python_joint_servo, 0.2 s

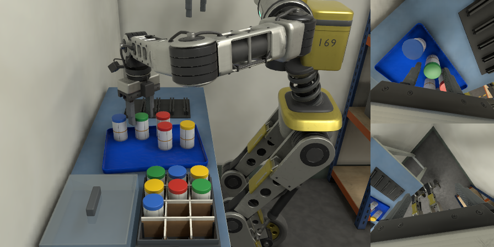R joints 111 73 -82 120 -70 111 -109, 331 -304 267, 0 0 -100, -34 -94 0, 110. L joints 90 50 -98 107 87 -82 21, 429 208 71, 0 0 -100, -59 -81 0, 54. Torso joints 373. Base. Camera 191 1054 533, 11 -87 -48, -99 -13 1
right.servo_j([1.931, 1.266, -1.425, 2.088, -1.216, 1.937, -1.895])
right.gripper.move(0.110)
left.servo_j([1.563, 0.867, -1.715, 1.863, 1.520, -1.430, 0.368])
left.gripper.move(0.054)
torso.move(0.373)
base.move(0.000, 0.000, 0.000)

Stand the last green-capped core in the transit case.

left.gripper.move(0.034)
